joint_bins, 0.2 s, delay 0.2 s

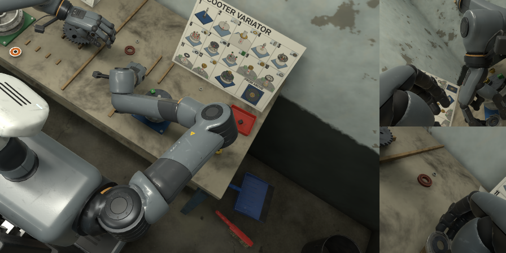R joints 90 35 -108 112 37 -62 110, 513 70 58, 0 0 -100, 98 18 0, 35, tips 16 20 123, 26 72 124, 6 71 125, -13 42 56. L joints 23 83 -25 111 145 -46 -70, 519 190 186, 16 -51 -84, -25 81 -54, 31, tips 17 -23 123, 26 -70 124, 6 -71 125, -15 -71 121. Torso joints 660. Base. Camera 23 -277 1106, 41 7 -91, 52 -84 17

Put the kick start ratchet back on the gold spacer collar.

132 135 129 136 132 127 126 54 128 128 128 128 128 128 128 128 128 128 128 128 127 126 127 127 127 128 126 82 128 128 128 128 128 128 128 128 128 128 128 128 132 128 128 128
